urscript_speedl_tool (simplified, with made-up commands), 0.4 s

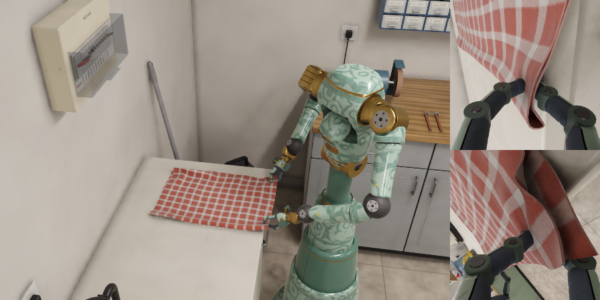R 181 1247 1526, -55 66 -51, 66 72 22, 0, tips 0 2 95, 0 9 97. L 140 1247 1279, -79 54 28, 51 84 -18, 0, tips 0 7 98, 0 -3 98. Camera 2169, 0 58 81, 100 1 0

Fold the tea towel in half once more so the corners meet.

right: speedl(in_tool([0.005, -0.079, -0.025, -0.84, -0.61, 0.32]), a=5)
right: rq_move(255)
right: set_thumb([0.000, -0.019, 0.028])
right: set_index([0.000, 0.019, 0.044])
left: speedl(in_tool([-0.003, -0.068, -0.029, -0.17, -0.09, -0.10]), a=5)
left: rq_move(255)
left: set_thumb([0.000, 0.013, 0.020])
left: set_index([0.000, -0.014, 0.029])
